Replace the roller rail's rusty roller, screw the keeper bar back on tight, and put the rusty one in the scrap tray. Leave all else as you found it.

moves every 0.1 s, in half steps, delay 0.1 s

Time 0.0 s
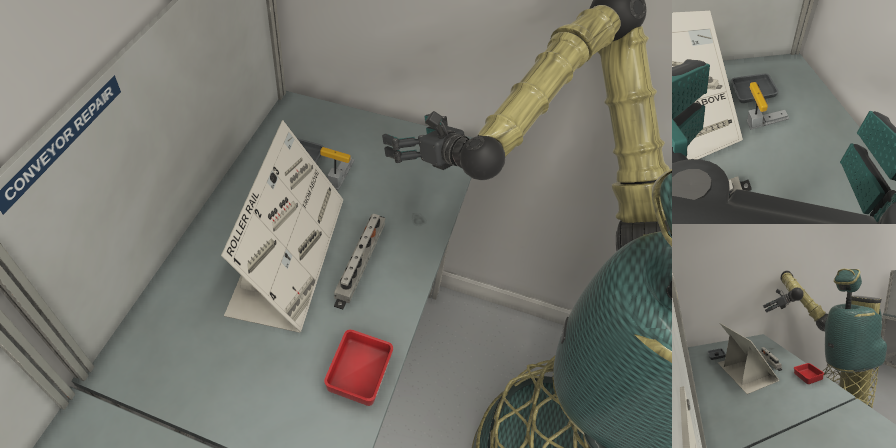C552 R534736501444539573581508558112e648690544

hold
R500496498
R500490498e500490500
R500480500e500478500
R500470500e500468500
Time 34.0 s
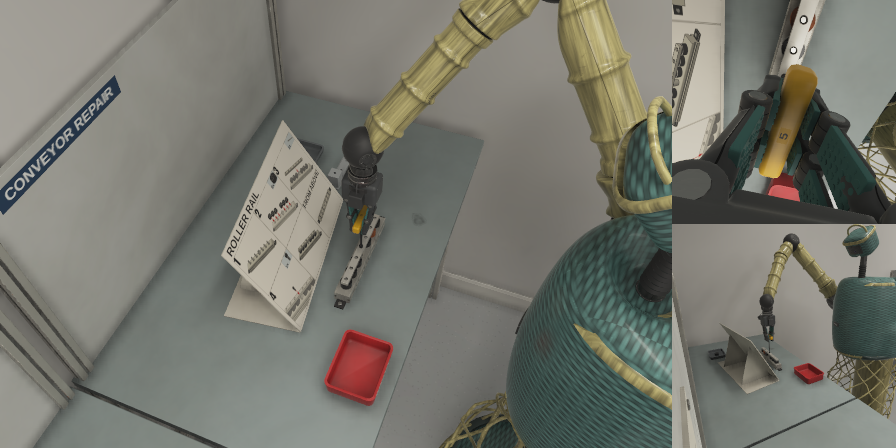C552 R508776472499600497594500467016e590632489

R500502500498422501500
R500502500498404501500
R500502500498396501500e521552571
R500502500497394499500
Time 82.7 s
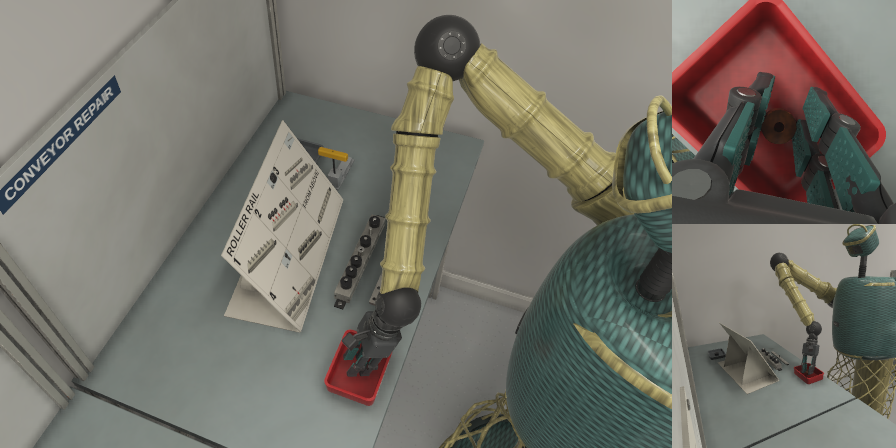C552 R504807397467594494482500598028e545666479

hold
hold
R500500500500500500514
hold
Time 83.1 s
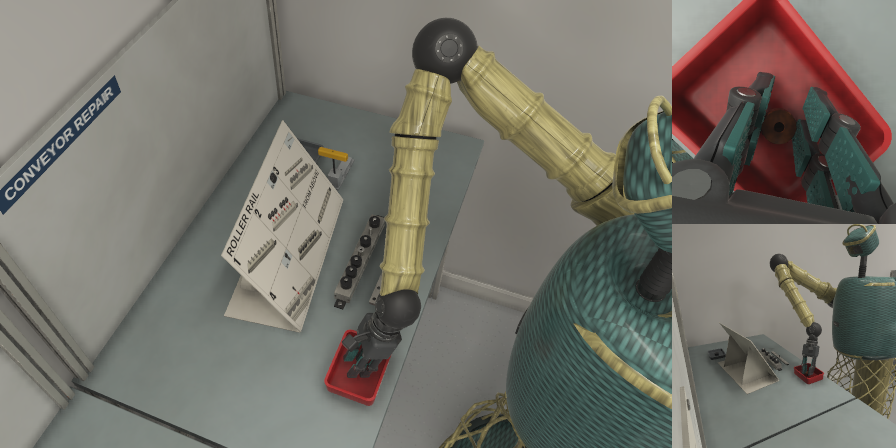C552 R504808397467594494482500598028e545666479

hold
hold
R500496500
R500478500
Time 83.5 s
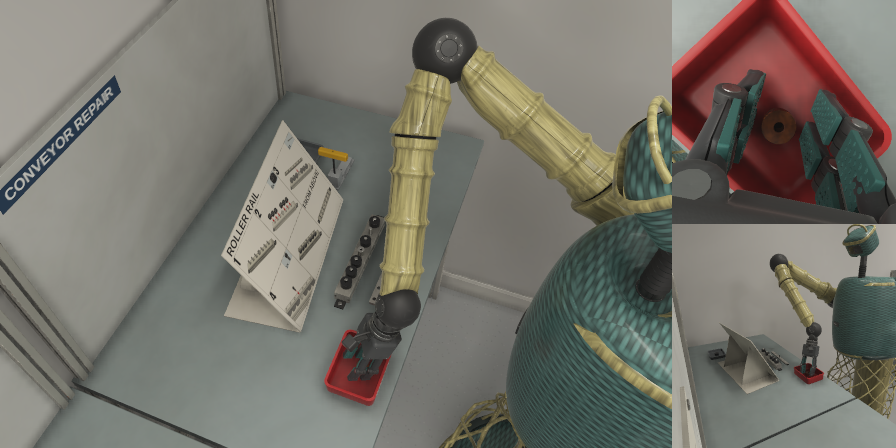C552 R504808397467594494482500598042e545666479

R501458502500500500504
R501446508
R498444522502500499512
R494456558507500497500
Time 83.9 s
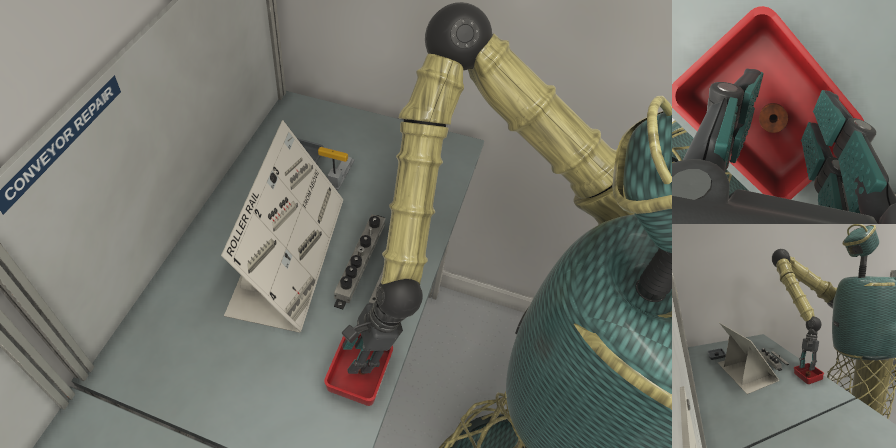C552 R504797399467594494482499598055e552656480

R492472591511498496508
R490480607511498496500
R490482613511498496508
R492480612514498497500
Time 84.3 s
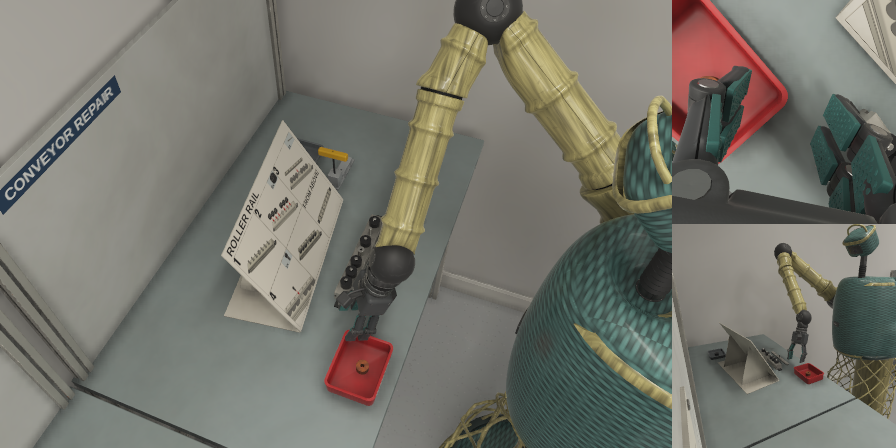C552 R502792422469595502480492598072e565648487

R492480612514498497500
R489480611511498496500
R487480612511498496500
R488480614512498498500
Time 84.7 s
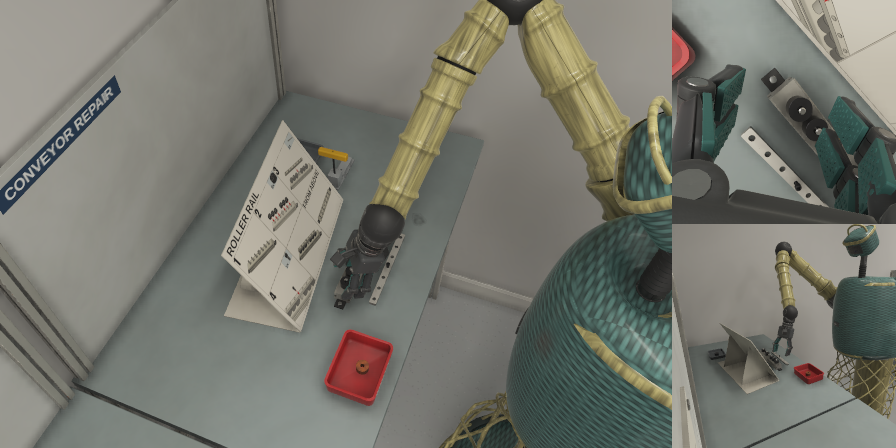C552 R500787447472595509478484596072e577645496

R487478610510498498500
R486476608508498499500
R485478611508498499500
R483478612506498500500
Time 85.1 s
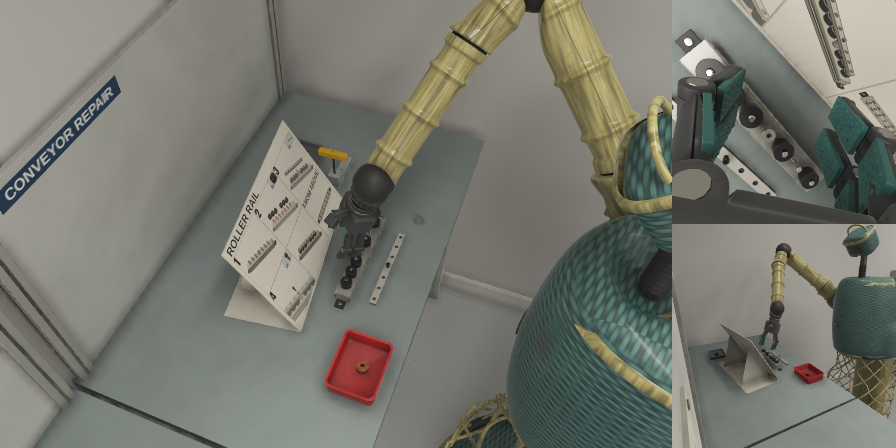C552 R496782471472595514476479595072e589646505

R482476610504496500500
R481474608503496501500
R481476608503498503500
R480476609503496503500
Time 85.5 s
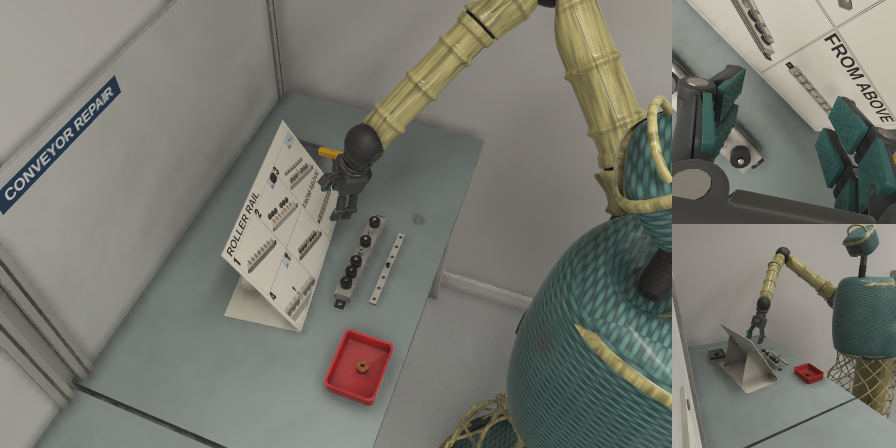C552 R492777496471595515473477594072e601651516

R477474607
R478474609501496502500
R480474609501496504500
R480476609501496504500
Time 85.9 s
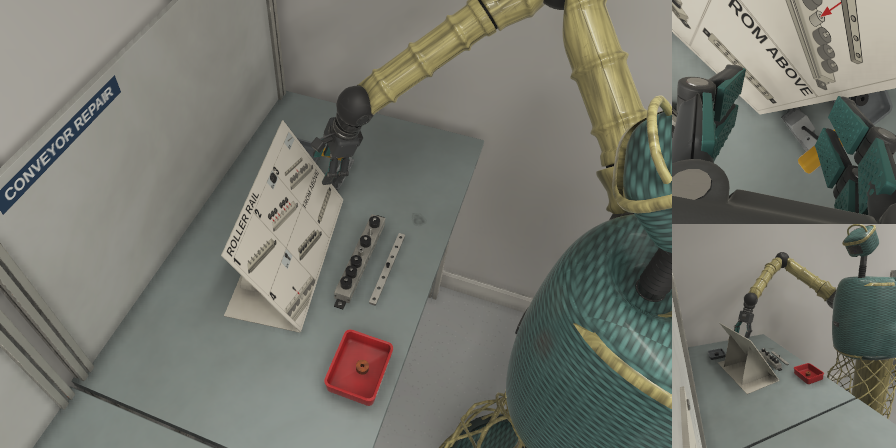C552 R487771520469594514471476593072e609659525

R477476607
R473484607500496500500
R468494607
R462510602497496497500
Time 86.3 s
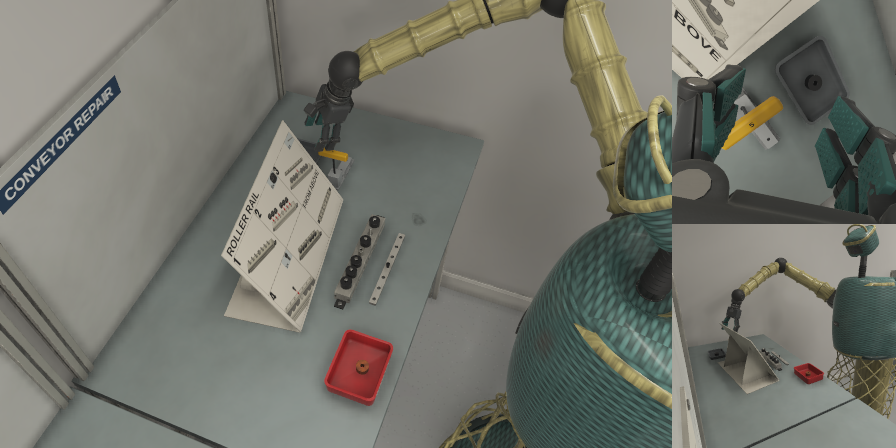C552 R481768544469594513468477592072e610669532

R454526593494494496500
R450556564487494499500
R448580533479494502500
R456590508478492504500
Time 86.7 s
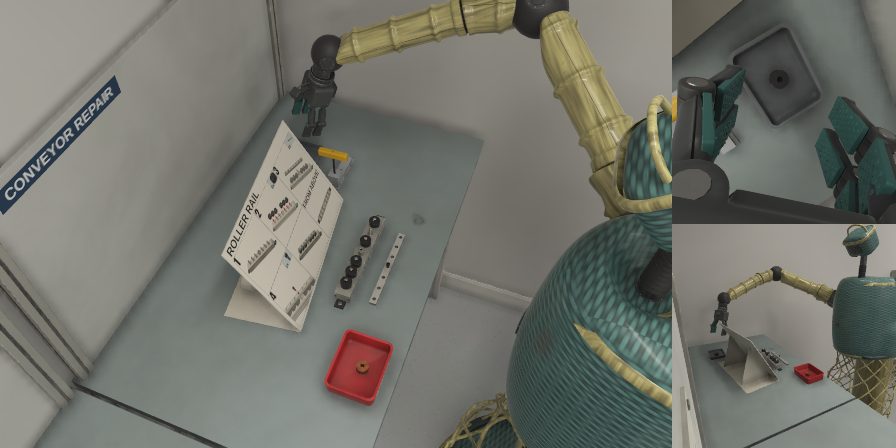C552 R471779559471596500463489592072e600687536

R462584491480494503500e463580510
R473562487484496504500e472556504
R482538488489496504500
R493518492
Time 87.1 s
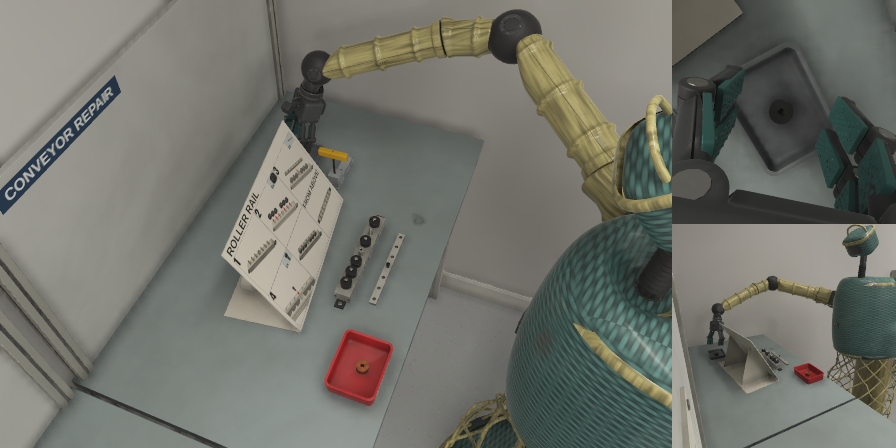C552 R465793558469594486459500591072e593701538

R498506494
hold
hold
hold
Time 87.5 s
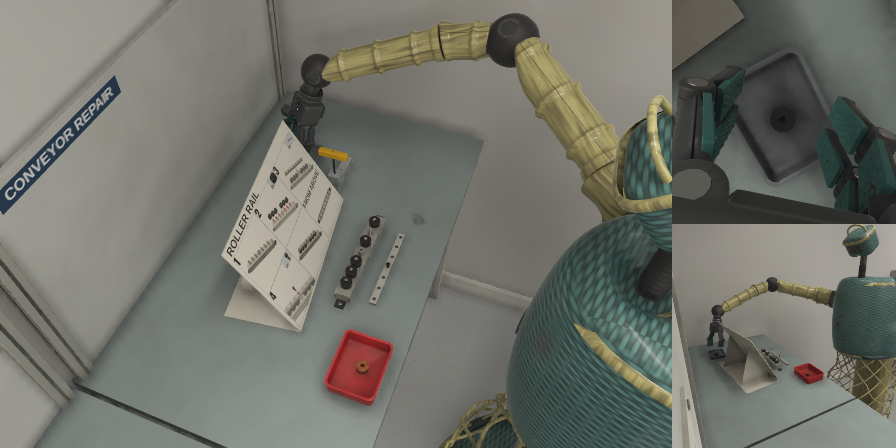C552 R464794557469594486459500591072e593702538

hold
R498524505500500500473
R495548510
R495554510
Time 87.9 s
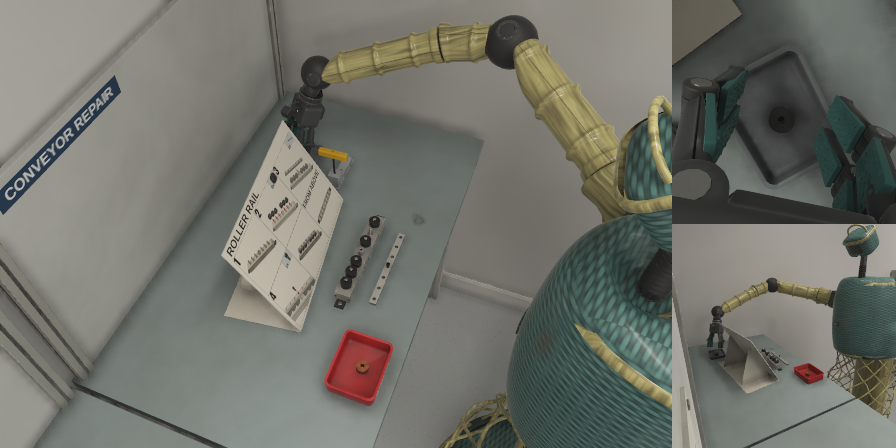C552 R464799558469594486459500591048e592706538

R498546507
R501536504
R500528500
R499516498
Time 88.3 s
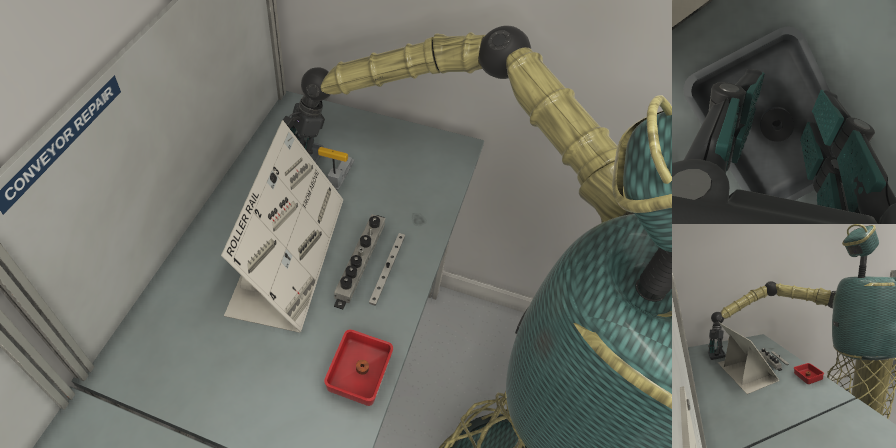C552 R464807560469594486459500591045e590711538

hold
hold
hold
R500500500499500498460
